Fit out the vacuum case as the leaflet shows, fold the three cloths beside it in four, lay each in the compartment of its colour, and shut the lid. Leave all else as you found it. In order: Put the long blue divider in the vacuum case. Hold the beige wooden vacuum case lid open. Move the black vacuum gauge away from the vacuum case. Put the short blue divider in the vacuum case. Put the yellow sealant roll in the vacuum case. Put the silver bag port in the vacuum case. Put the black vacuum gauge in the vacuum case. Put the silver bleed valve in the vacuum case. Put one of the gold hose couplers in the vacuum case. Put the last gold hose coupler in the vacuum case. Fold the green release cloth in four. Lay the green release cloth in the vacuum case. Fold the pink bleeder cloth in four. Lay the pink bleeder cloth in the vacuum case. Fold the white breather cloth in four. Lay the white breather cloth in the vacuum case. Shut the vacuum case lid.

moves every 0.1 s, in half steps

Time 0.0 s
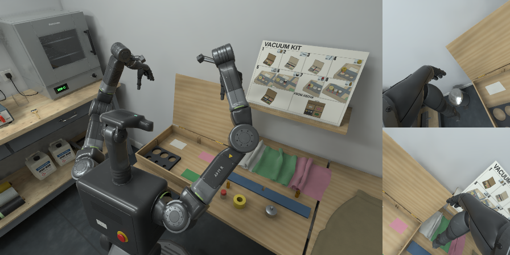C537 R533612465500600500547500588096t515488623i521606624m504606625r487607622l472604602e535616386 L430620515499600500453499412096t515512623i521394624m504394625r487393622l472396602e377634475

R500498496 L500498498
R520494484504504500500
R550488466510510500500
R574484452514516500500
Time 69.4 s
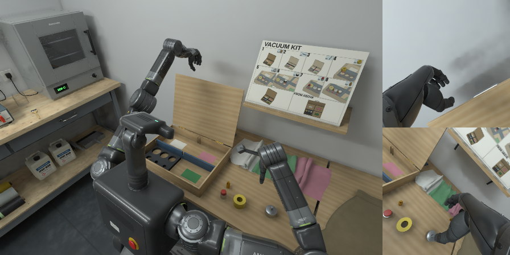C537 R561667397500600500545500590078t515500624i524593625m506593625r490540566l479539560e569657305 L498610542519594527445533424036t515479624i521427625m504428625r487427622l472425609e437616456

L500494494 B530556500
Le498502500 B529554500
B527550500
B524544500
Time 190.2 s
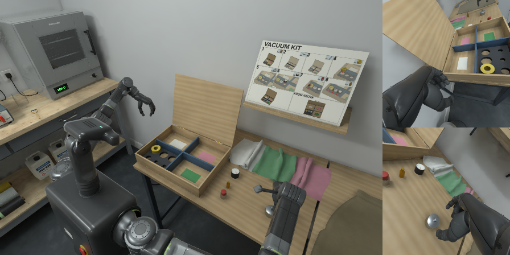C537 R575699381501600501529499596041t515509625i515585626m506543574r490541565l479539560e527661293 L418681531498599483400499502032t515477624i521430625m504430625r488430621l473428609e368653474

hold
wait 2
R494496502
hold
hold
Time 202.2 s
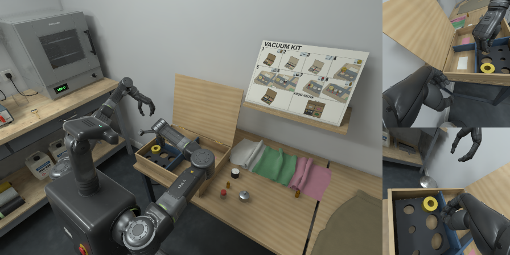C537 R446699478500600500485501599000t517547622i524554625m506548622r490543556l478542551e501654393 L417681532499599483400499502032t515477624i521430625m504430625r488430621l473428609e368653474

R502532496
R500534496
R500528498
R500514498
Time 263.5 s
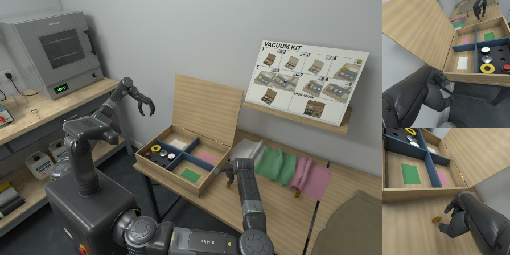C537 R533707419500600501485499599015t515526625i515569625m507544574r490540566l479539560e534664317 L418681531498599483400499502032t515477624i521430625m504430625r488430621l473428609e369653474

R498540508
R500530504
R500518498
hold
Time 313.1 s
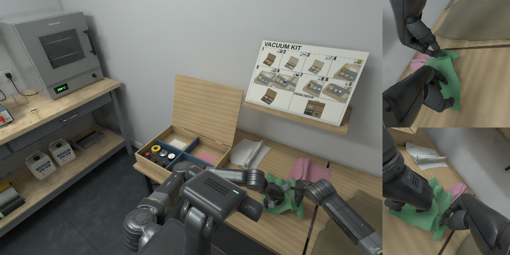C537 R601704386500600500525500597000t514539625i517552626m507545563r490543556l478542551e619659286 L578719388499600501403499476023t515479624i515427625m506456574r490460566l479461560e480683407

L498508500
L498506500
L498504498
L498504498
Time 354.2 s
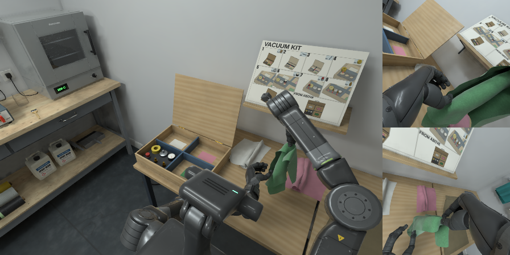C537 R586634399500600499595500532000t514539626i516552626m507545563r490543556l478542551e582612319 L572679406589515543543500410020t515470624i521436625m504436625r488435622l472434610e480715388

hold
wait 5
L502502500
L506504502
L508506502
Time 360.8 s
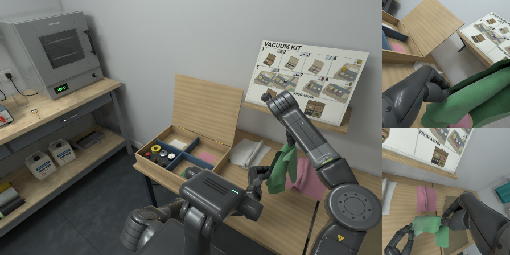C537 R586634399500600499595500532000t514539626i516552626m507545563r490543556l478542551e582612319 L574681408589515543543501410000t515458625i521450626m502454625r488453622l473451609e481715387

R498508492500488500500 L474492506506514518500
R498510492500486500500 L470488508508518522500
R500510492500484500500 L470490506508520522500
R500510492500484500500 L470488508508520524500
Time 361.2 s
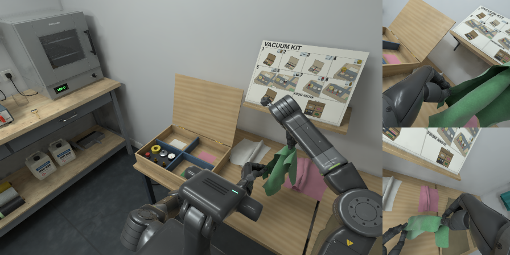C537 R586636397500600499591500542000t514539626i516552626m507545563r490543556l478542551e586613316 L568680409591527532530512405000t515458624i521450626m502454625r488453622l473451609e472712394

R500510492500486500500 L472488508506520524500
R498508492500486500500 L476486508506518522500
R498508492500484500500 L478488508506518522500e462468534
R500508492500484500500 L480486510508518522500
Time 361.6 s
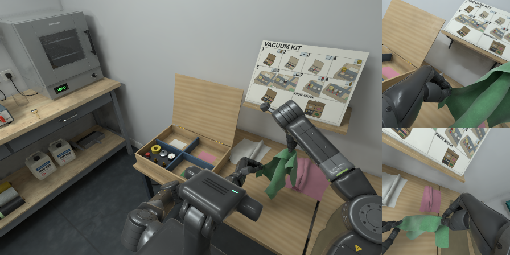C537 R586638396501600499586500552000t514539626i516552626m507545563r490543556l478542551e590615313 L564678411589541522515520403000t515457624i521450626m502454625r488453622l473451609e464707400

R500510492500484502500 L480488510508520524500
R500510492500486502500 L480486510506520524500
R498510492500486500500 L480486508506518522500
R498508492500484500500 L482486508508518522500
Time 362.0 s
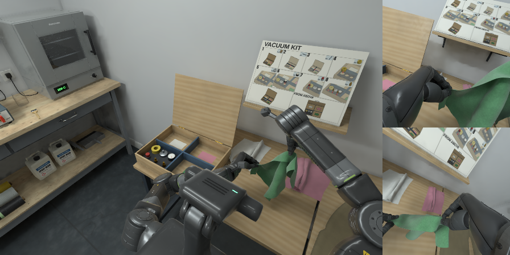C537 R585641395500600499580500561000t514539626i516552626m507545563r490543556l478542551e594617310 L560677413583554512498526403000t515457624i521450626m502454625r488453622l473451609e457700406

R500508492502484500500 L482484508508520522500
R500510492502484500500 L484482508506520524500
R500510492500486500500 L486484506506518524500
R500510492500486500500 L486484506508518522500e478456518
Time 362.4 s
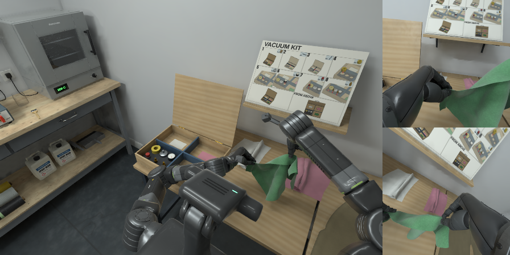C537 R585643394500600500572500569000t514539626i516552626m507545563r490543556l478542551e598619308 L556674414574567505480529406000t515457624i521450626m502454625r488453622l473451609e452692410

R500510492500484500500 L484484506508520522500
R498510492500484500500 L486480502506520524500
R498508492500484500500e512506486 L488478500506518524500
R500510490500486502500 L490480502506518522500
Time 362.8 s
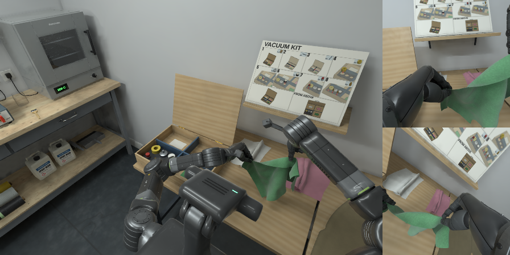C537 R585646393501600500564500577000t514539626i516552626m507545563r490543556l478542551e601621305 L553672415562578499462529412000t515457624i521450626m502454625r488453622l473451609e449683413

R500510490500486502500 L490480504508520522500
R500510492500484500500 L490480504508520522500
R498510492500484500500 L490480502508520524500
R500510492500486500500 L492478500506518524500
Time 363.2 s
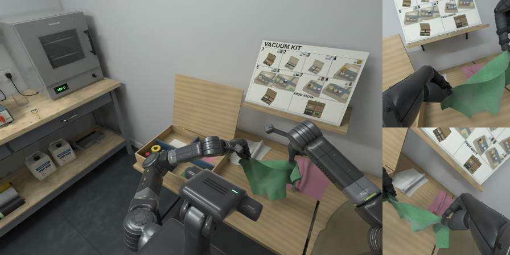C537 R585648392500600500555500583000t514539626i516552626m507545563r490543556l478542551e604624302 L551668416548588495446525420000t515457624i521450626m502454625r488453622l473451609e448676415

R500510492500486500500 L494476498506518522500
R500510492500484500500 L494478496508518522500
R500510492500484500500 L494478496508520524500
R498510492500484500500 L496476498508520524500
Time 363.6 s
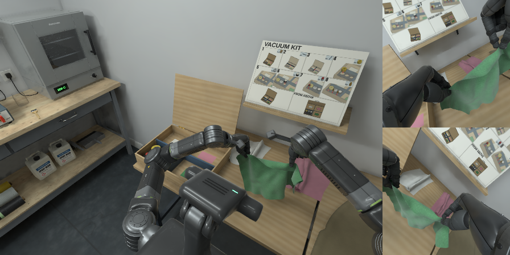C537 R585651390500600499545500589000t514539626i516552626m507545563r490543556l478542551e606627300 L549664416532595495432519429000t515457624i521449626m502454625r488453622l473451609e451668416

R500508492502486500500 L496478498506518522500
R500510492502486500500 L498478496506518522500
R498510490500486500500 L500478494508518522500
R498510492500484500500 L500476494508518522500
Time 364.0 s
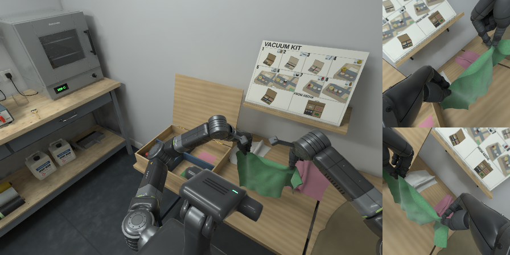C537 R585654389500600500536500593000t514539626i516552626m507545563r490543556l478542551e609629298 L548660415516599497421511440000t515457624i521449626m502454625r488453622l473451609e456661416

R500508492500484500500 L500476494508518524500
R500510492500484502500 L500478492506518524500
R500508492500486502500 L500478492506518522500
R500504494500492500500 L500486496504512512500
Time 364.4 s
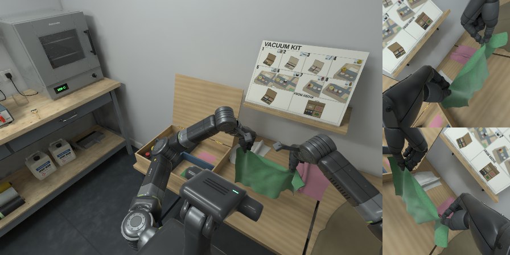C537 R586656388500600500526500597000t514539626i516552626m507545563r490543556l478542551e611633296 L548656414500600500413500451000t515457624i521449626m502454625r488453622l473451609e463654415

R498500496 L498492498
hold
hold
hold
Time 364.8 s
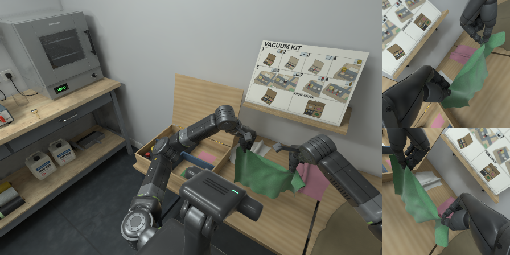C537 R585656388500600500525500597000t514539626i516552626m507545563r490543556l478542551e611633296 L547656415499600500413500451000t515457624i521449626m502454625r488453622l473451609e463653415

hold
hold
hold
hold
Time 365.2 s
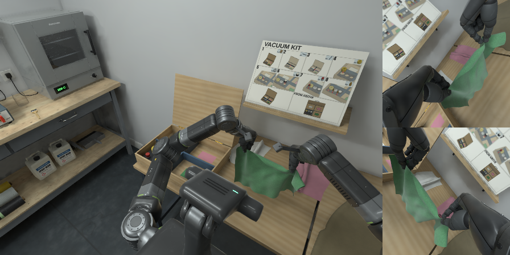C537 R585656388500600500525500597000t514539626i516552626m507545563r490543556l478542551e611633296 L548656415499600500413500451000t515457624i521449626m502454625r488453622l473451609e463653415

hold
hold
hold
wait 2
R478500484e500492492 L478500486
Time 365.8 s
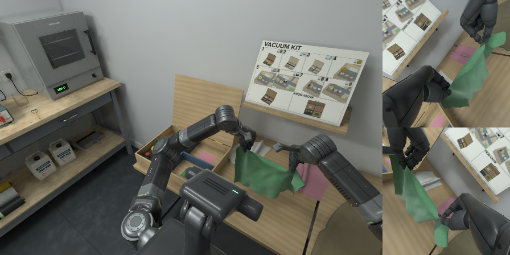C537 R585656388500600500525500597000t514539626i516552626m507545563r490543556l478542551e611633296 L548656415499600500413500451000t515457624i521449626m502454625r488453622l473451609e463653415

R456502468 L456502474
R444500458 L444502466
R446500458 L444502466
R450502460 L446502468e460500502
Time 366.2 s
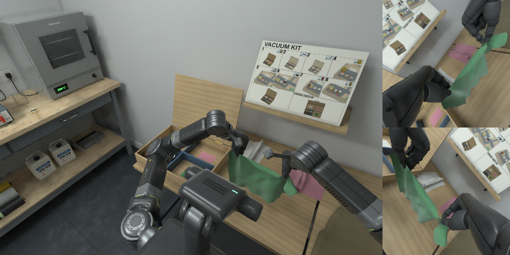C537 R576657381500600500525500597000t514539626i516552626m507545563r490543556l478542551e611631293 L538657409500600501413500451000t515457624i521449626m502454625r488453622l473451609e456655416

R452504462 L450504468e458498502
R460510462 L458508464e460494500
R468516460 L466516460e464490498
R474518460 L470518458e470494498
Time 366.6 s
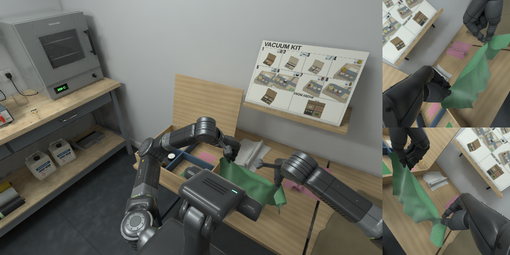C537 R567659373500600500525500597000t514539626i516552626m507545563r490543556l478542551e612630290 L529659402500600501413500451000t515456624i521449626m502454625r488453622l473451609e447654416

R476520462 L472522458e476506500
R474520464 L472520458
R476520466 L472520460
R486520478 L482520478
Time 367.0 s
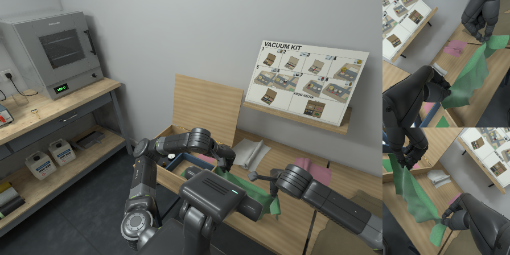C537 R562664366500600500525500597000t514539626i516552626m507545563r490543556l478542551e613631288 L523664393500600501413500451000t515456624i521449626m502454625r488453622l473451609e442655416

R496522494 L496520496
R502522506 L504522506
R504524508e502506502 L506522508
R510524512 L510524514
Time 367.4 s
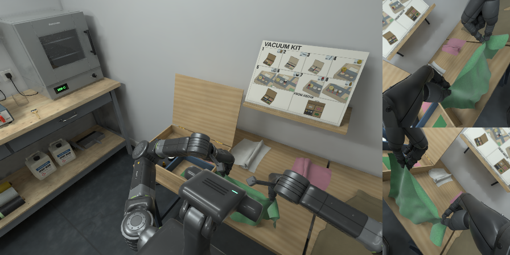C537 R562669366500600500525500597000t514539626i516552626m507545563r490543556l478542551e613633288 L523669394499600500413500451000t515456624i521449626m502454625r488453622l473451609e441658416

R514526518 L516528522
R518530522 L518530526
R518532524 L520530528
R518530524 L520530528
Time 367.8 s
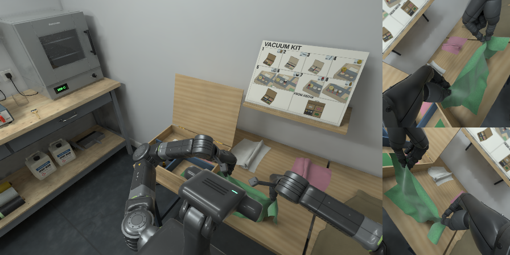C537 R565675371500600500525500597000t514539626i516552626m507545563r490543556l478542551e614636290 L527675399499600500413499451000t515456624i521449626m502454625r488453622l473451609e441662416

R518530524 L520530526
R518530524 L518530526
R518530524 L518528528
R518530524 L518530528
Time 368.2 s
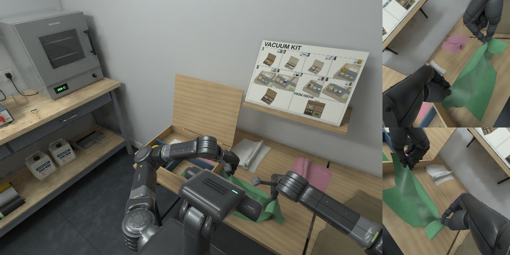C537 R569682376500600500525500597000t514539626i516552626m507545563r490543556l478542551e615641292 L531682405499600500413499451000t515456624i521449626m502454625r488453622l473451609e441667416

R518530524 L520530528e510526498
R518530524 L520530528
R518528524 L520526524
R518530522 L518526524
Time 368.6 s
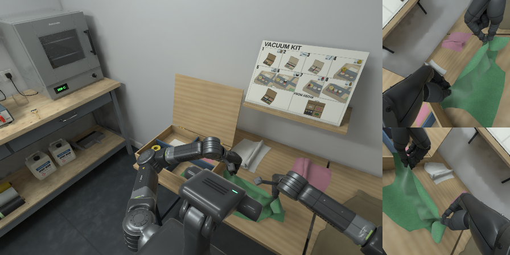C537 R573689382500600500525500597000t514539626i516552626m507545563r490543556l478542551e615645294 L535689411499600500413499451000t515456624i521449626m502454625r488453622l473451609e443671415

R516528522 L518528524
R516528522e498512512 L518528526
R516528524e498508510 L518528528
R518528522e498516512 L518528528
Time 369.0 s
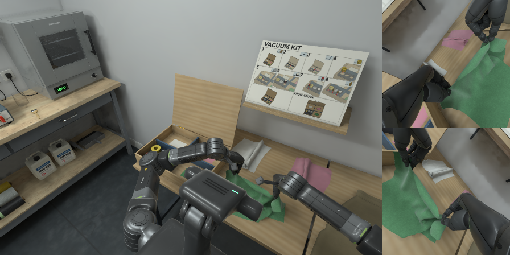C537 R577695387500600500525500597000t514539626i516552626m507545563r490543556l478542551e615648296 L539695417499600500413499451000t515456624i521449626m502454625r488453622l473451609e445674415

R518528522e498518512 L518528526
R518530520 L518528526
R518526520 L518526528
R516528520 L518530526
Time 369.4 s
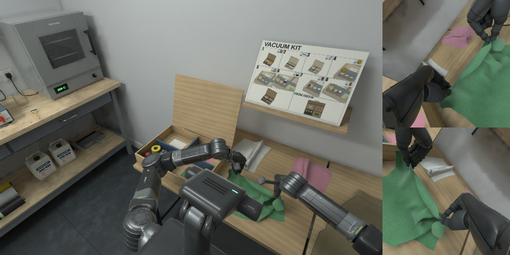C537 R581701392500600500525500597000t514539626i516552626m507545563r490543556l478542551e614651299 L544701423499600500413499451000t515456624i521449626m502454625r488453622l473451609e447677415

R516528522 L518530526
R518528522 L518528526
R518528522 L518528526
R516526524 L520524524
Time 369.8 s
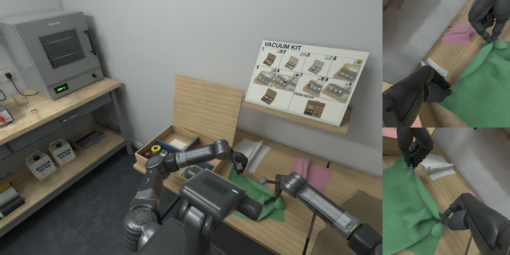C537 R585708397500600500525500597000t514539626i516552626m507545563r490543556l478542551e614655301 L548708429499600500413499451000t515456624i521449626m502454625r488453622l473451609e450680414

R516522524 L518520524
R518518522 L516518524
R516520520 L516520524
R516520520 L516520524
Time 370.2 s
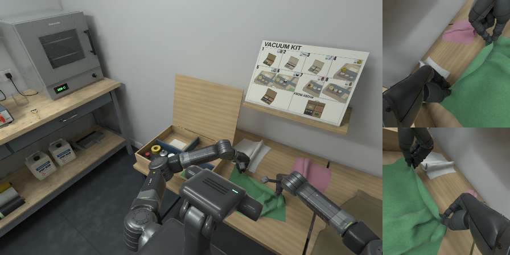C537 R588713402500600500525500597000t514539626i516552626m507545563r490543556l478542551e612658305 L552713434499600500413499451000t515456624i521449626m502454625r488453622l473451609e454681413

R516520522 L518520522
R516520524 L518518522
R516518522e490506518 L516518522
R510512512 L508510514
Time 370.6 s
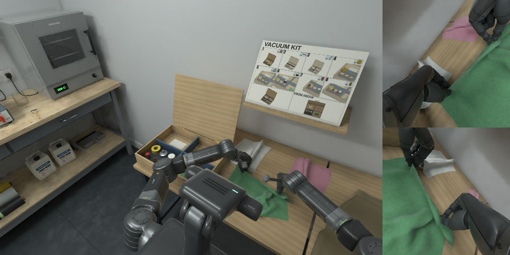C537 R592717407500600500525500597000t514539625i516552626m507545563r490543556l478542551e611661308 L556717439499600500413499451000t515456624i521449626m502454625r488453622l473451609e458683413

L502502504
hold
hold
hold
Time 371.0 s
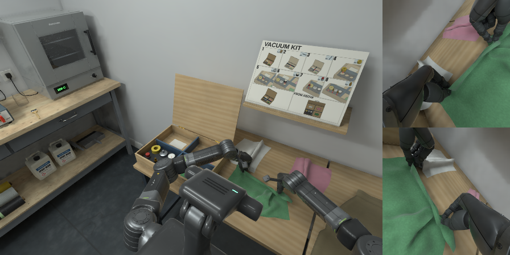C537 R592718407500600500525500597000t514539625i516552626m507545563r490543556l478542551e610660308 L556718440499600500413500451000t515456624i521449626m502454625r488453622l473451609e459683413

hold
hold
R500498498
hold
hold
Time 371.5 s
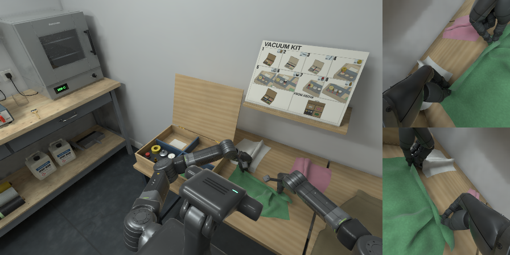C537 R592718408500600500525500597000t514539626i516552626m507545563r490543556l478542551e610661308 L556718440499600500413500451000t515456624i521449626m502454625r488453622l473451609e459683413

hold
R500496498
R500496500t504523491i504479491m500500501r500500501 Lt503477489i498514494m502505497r500498500l499498501
R502498500t502508496i501494497m500499505r500499504l500500502 L500496500t502493496i499501499m501495500r499493501l498491502
Rt502491499i499511500m500498510r500498508l501497505 L500496502t501513500i500487500m501479502r499482500l499480501
R500498500t501485499i498518500m500500508r500499505l501498504 Lt500520501i501483500m500479501r499480500l499481500
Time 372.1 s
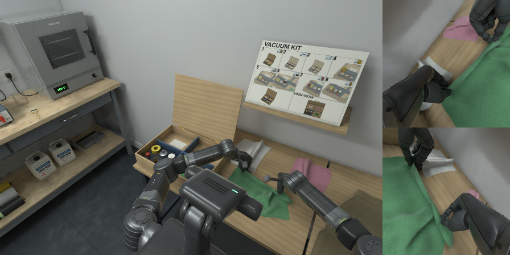C537 R593718408500600500525500597000t514538625i516553625m507544567r490541559l478541553e610661308 L556718440499600500413500451000t515457623i521445626m503448625r487446623l471442610e459683413

Rt501483499i498520499m500500506l500499503 L500498498t500523501i501483499m501483500r501484500l501486499
Rt500489500i499511500r500500502l500500502 Lt500513500i500489499m501491498r501491499l501493499
Rt500497500 Lt500504499i500497499m501496499
Rm500500501l500500502 Lt500499500m500498500
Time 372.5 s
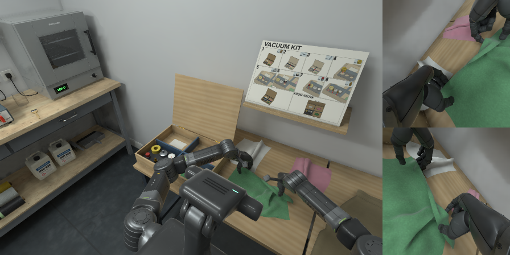C537 R593718408500600500525500597020t515523624i515571625m507544573r490541563l478540557e610661309 L556718440499600500413500451033t515477624i521429625m504430625r488430621l472428609e459683413

Ri500499500r500500502l500500502
hold
R500494500 L500494502
R502490502r500499501 L502490504
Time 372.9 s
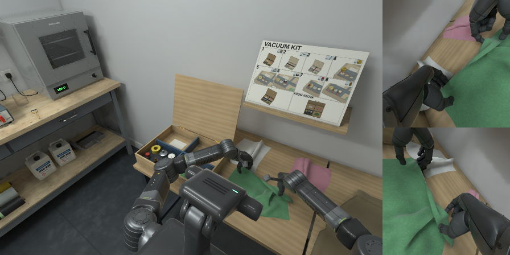C537 R593717408500600500525500597018t515524624i515571625m507544574r490541565l478540559e610661309 L556717441499600500413500451032t515476624i521430625m504430625r487429621l472427609e459683413

R504474498l501499501 L502474502
R506456492 L500456498
R506440488 L498440496e506468508
R504440486 L498440494
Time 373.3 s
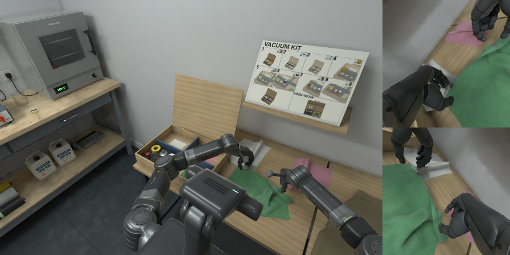C537 R594708407500600500525500597018t515524624i515571625m507544574r490540566l479539560e611657307 L557708441499600500413500451032t515476624i521430625m504430625r487429621l472427609e460679413

R502456490 L496456496
L498480498
R500496498
hold
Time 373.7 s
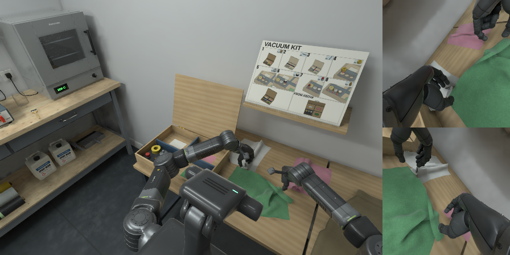C537 R594705406500600500525500597018t515524624i515571625m507544574r490540566l479539560e611655306 L556705441499600500413500451032t515476624i521430625m504430625r487429621l472427609e460676414

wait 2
Rt500499500i500501500
Rt500494502i501508502m499501506r500500503
Rt500482502i502517502m498509530r500498517l501497509
Rt500471500i504527500m496536548r498518545l500506533
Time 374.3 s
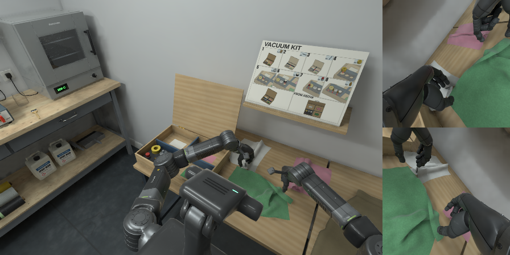C537 R594705406500600500525500597036t515513626i516583628m505546592r490538576l480536565e611655306 L556705441499600500413500451032t515476624i521430625m504430625r487429621l472427609e460676414

Rt500471497i502526497m497559543r496553552l495534548
Ri504518497m499554522r497567536l493564534
Rm501527504r499551512l494554513
Rm501511499r501520499l497531496
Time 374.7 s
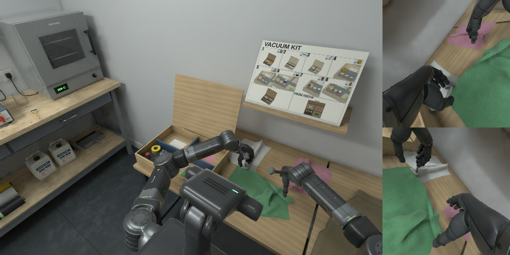C537 R594705406500600500525500597096t515489623i520605624m504602626r487603623l473595607e611655306 L556705441499600500413500451032t515476624i521430625m504430625r487429621l472427609e460676414

Ri501501500r501507499l499511495
hold
R498498496500498500500t500506502i500498501m500498500r500500499l499498501 L498498496t500502500i500498500m500498500r500498500l500498500
R496498484500490500500t500511501i500493501m500492500r500492500l500491504 L484498480500506500500
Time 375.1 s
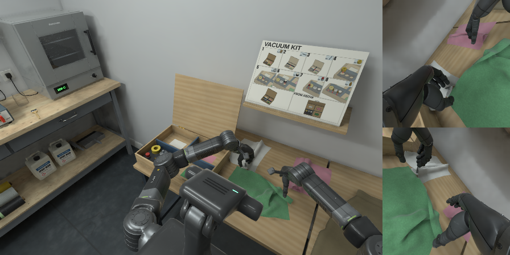C537 R594705406500600500524500597096t515491624i521604625m504605625r488605622l472599605e611655306 L556705440499600500412500452033t515477624i521429625m504429625r487428621l472427609e460676414

R494498470500478500500t500515501i500488501m500488500r500489500 L464500460500512500500
R492500460500472500500i500487500m500488500r500488500l501492503 L452500446500514500500
R490500456500470500500t500510500i500489500m500488500r500489500l500491502e516502464 L448498442500514500500
R492500456500468500500t500511500i500489500m500488500r500489500l500487501 L450500442500516500500
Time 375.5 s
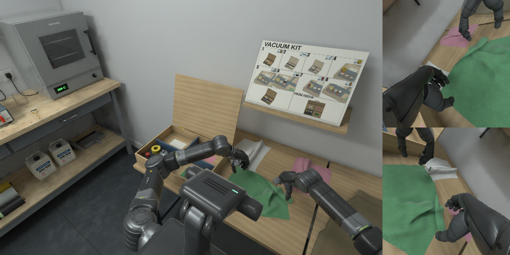C537 R592705398500600500504500600068t515506625i521588626m504590625r488590622l473587609e615656299 L546705429500600501408500461035t515478624i521428625m504428625r487427621l472426609e450679414

R492500458500468500500t500513500i500488500m500488500r500488500l500487500 L450500444500516500500
R492502458500470502500t500511500i500489500m500488500r500489500l500490500 L450502444498516502500
R492502456500470502500t500510500i500489500m500488500r500488500l500496500 L450502444498516502500
R492500456500470500500t500503500i500498500m500499500r500494500l500499500 L450502444500516500500e448496494
